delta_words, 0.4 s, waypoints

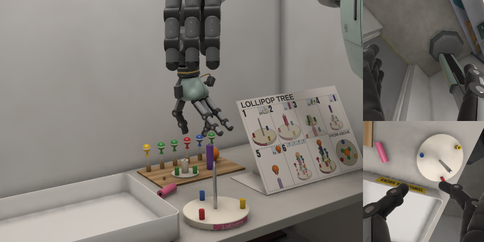R 20 328 1273, 6 100 3, 77 -2 -64, 47, tips 0 -33 145, 23 101 130, 0 32 147, -23 101 130. L 21 56 625, 0 100 0, 15 0 99, 126, tips 0 76 145, 23 -74 147, 0 -74 147, -23 -74 147. Base. Camera 562, -1 23 97, 100 4 0

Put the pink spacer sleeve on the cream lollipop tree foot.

R left 74 down 110 away 65 tipaway 5 ccw 5 tipright 6 open 1t500499500i500502498m500500500r500502498 L right 1 tipaway 0 B500500500
